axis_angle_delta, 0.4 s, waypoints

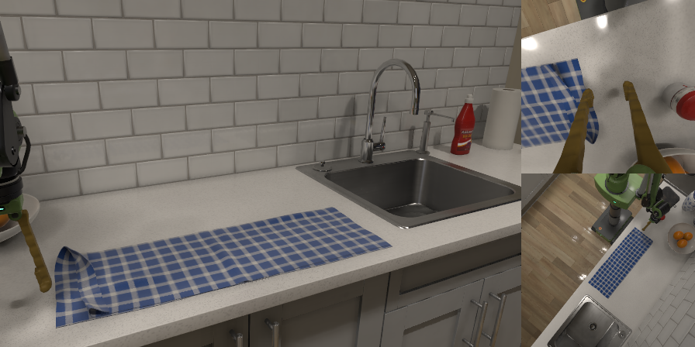R 158 423 952, 1 -1 -100, -100 3 -1, 60. Camera 251 -263 1352, 42 85 -33, 90 -44 1

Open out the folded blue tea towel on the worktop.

position: 2.7 3.1 4.0; rotation: -0.94 0.35 0.03 5.5; gripper: 5.6
